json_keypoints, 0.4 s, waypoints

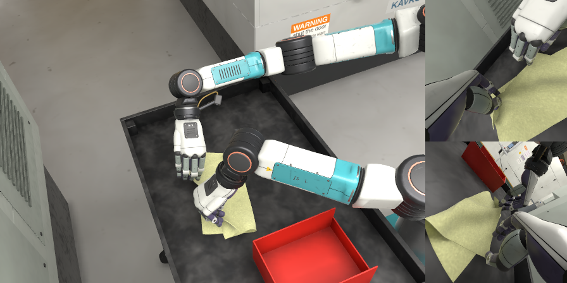R 722 -204 874, 22 8 -97, 14 98 11, 36, tips 15 22 122, 21 73 123, 4 73 123, -13 73 119, -28 75 108. L 710 -56 888, -21 5 -98, -96 20 21, 0, tips 16 -52 120, 22 -66 123, 4 -45 122, -13 -51 119, -28 -53 107. Camera 853 438 1698, -19 -64 -74, -93 36 -8
{"right": {"points": [695.5, -214.2, 991.0, 718.0, -231.9, 871.1, 725.7, -176.9, 877.5], "thumb": [15.2, 22.1, 122.0], "index": [20.8, 73.2, 122.8], "middle": [4.3, 73.0, 122.6], "ring": [-12.8, 73.2, 119.2], "little": [-27.7, 75.4, 107.6]}, "left": {"points": [734.8, -61.5, 1005.5, 700.3, -53.7, 890.3, 719.5, -57.8, 886.1], "thumb": [16.4, -52.5, 120.5], "index": [21.8, -65.5, 123.0], "middle": [4.3, -44.8, 121.7], "ring": [-12.5, -50.6, 119.3], "little": [-28.1, -52.5, 106.8]}}

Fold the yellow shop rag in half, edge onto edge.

{"right": {"points": [687.7, -207.0, 979.2, 718.5, -230.8, 862.3, 716.9, -174.7, 863.9], "thumb": [15.4, 21.8, 122.1], "index": [20.8, 72.5, 122.8], "middle": [4.4, 72.9, 122.6], "ring": [-12.7, 73.2, 119.2], "little": [-27.6, 75.4, 107.8]}, "left": {"thumb": [17.8, -69.2, 111.0], "index": [20.8, -53.4, 120.0], "middle": [4.6, -41.7, 119.8], "ring": [-12.5, -50.5, 119.3], "little": [-28.0, -52.5, 106.9]}}
